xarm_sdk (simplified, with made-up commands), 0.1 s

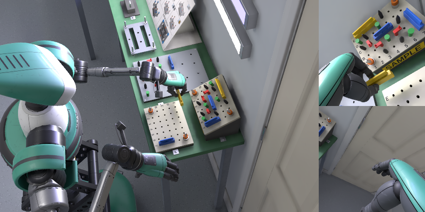R 350 -225 341, 0 0 -100, 100 0 0, 96, tips 15 -12 123, 21 106 124, 4 106 125, -13 107 122, -28 104 102. L 496 231 89, 9 1 -100, -99 -11 -10, 1, tips 15 -35 124, 16 -58 125, 6 -44 63, -10 -42 56, -22 -41 51. Base. Camera 336 -831 1652, 4 55 -84, 99 -14 -4
right.set_servo_cartesian([350.1, -224.7, 340.5, 179.9, 0.1, 90.0])
right.set_gripper_position(850)
right.move_thumb(14.9, -12.0, 123.1)
right.move_index(21.1, 105.7, 124.2)
right.move_middle(3.9, 106.2, 125.3)
right.move_ring(-12.5, 106.7, 121.6)
right.move_little(-28.1, 104.4, 102.2)
left.set_servo_cartesian([496.0, 231.1, 88.9, -174.5, 0.1, -83.5])
left.set_gripper_position(5)
left.move_thumb(15.2, -35.4, 123.8)
left.move_index(15.9, -57.6, 125.2)
left.move_middle(6.3, -44.3, 62.9)
left.move_ring(-9.9, -41.5, 56.3)
left.move_little(-21.8, -41.1, 51.4)
base.move(0.0, 0.0, 0.0)

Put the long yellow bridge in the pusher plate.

right.move_thumb(14.9, -11.9, 123.1)
left.set_servo_cartesian([483.8, 187.8, 58.5, -177.7, -0.1, -83.5])
left.set_gripper_position(4)
left.move_thumb(16.0, -44.9, 120.2)
left.move_index(17.3, -48.0, 122.0)
left.move_middle(6.3, -45.3, 62.2)
left.move_ring(-9.9, -43.4, 55.5)
left.move_little(-21.8, -42.1, 50.5)
